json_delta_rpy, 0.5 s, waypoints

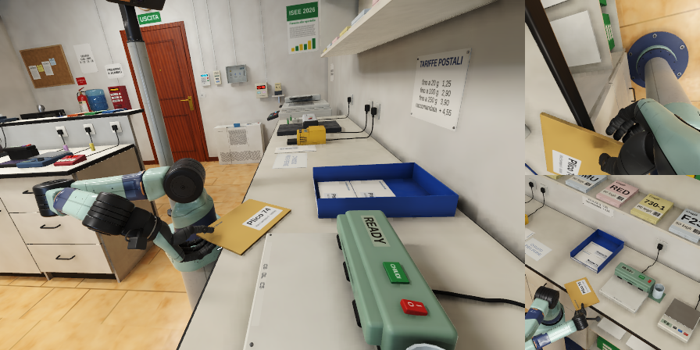R 229 -36 4, 8 99 -14, -1 -14 -99, 27, tips 15 26 124, 21 68 125, 4 68 125, -12 69 122, -28 71 109. Camera 758 -218 372, -76 53 -36, 60 79 -10

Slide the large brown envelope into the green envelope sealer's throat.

{"arm": {"position": {"x": 0.5, "y": 9.0, "z": 0.1}, "rotation": {"roll": -0.9, "pitch": -0.1, "yaw": 0.0}, "grip": 0.22, "thumb": {"thumb_x": 0.0, "thumb_y": 4.0, "thumb_z": 0.0}, "index": {"index_x": 0.0, "index_y": -5.0, "index_z": 0.0}, "middle": {"middle_x": 0.0, "middle_y": -5.0, "middle_z": 0.0}, "ring": {"ring_x": 0.0, "ring_y": -5.0, "ring_z": 0.0}, "little": {"little_x": 0.0, "little_y": -5.0, "little_z": 0.0}}}
